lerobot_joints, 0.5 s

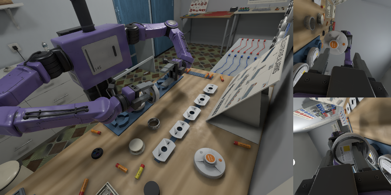R joints 87 60 76 121 7 -27 0, 432 -5 158, 8 98 -15, -16 -14 -98, 53. L joints 79 74 79 117 20 -53 -12, 430 106 160, 5 -100 1, 0 1 100, 65. Torso joints 728. Base. Camera 770 -317 485, -59 51 -62, 72 68 -13
{"right_j1.pos": 86.5, "right_j2.pos": 60.0, "right_j3.pos": 75.6, "right_j4.pos": 120.8, "right_j5.pos": 6.6, "right_j6.pos": -26.7, "right_j7.pos": 0.2, "right_grip.pos": 56, "left_j1.pos": 78.6, "left_j2.pos": 74.0, "left_j3.pos": 79.4, "left_j4.pos": 116.5, "left_j5.pos": 20.0, "left_j6.pos": -53.0, "left_j7.pos": -11.6, "left_grip.pos": 69, "t1.pos": 728.5, "forward.pos": 0.0, "left.pos": 0.0, "turn_left.pos": 0.0}

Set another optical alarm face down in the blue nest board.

{"right_j1.pos": 123.8, "right_j2.pos": 58.4, "right_j3.pos": 43.2, "right_j4.pos": 132.2, "right_j5.pos": -4.7, "right_j6.pos": -9.7, "right_j7.pos": 26.8, "right_grip.pos": 46, "left_j1.pos": 79.3, "left_j2.pos": 74.6, "left_j3.pos": 79.3, "left_j4.pos": 116.9, "left_j5.pos": 19.4, "left_j6.pos": -53.1, "left_j7.pos": -10.4, "left_grip.pos": 69, "t1.pos": 728.5, "forward.pos": 0.0, "left.pos": 0.0, "turn_left.pos": 0.0}
